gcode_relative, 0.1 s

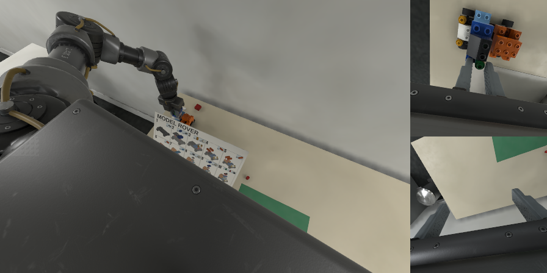R 357 -478 549, 0 0 -100, 0 100 0, 110. L 450 433 138, 2 0 -100, 12 -99 0, 21. Base. Head 32 62. Camera 105 34 831, 40 25 -88, 53 -85 0

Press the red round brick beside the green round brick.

T2 G91 G1 X0.1 Y0.0 Z6.9 A0.0 B0.0 C0.0 S29.3
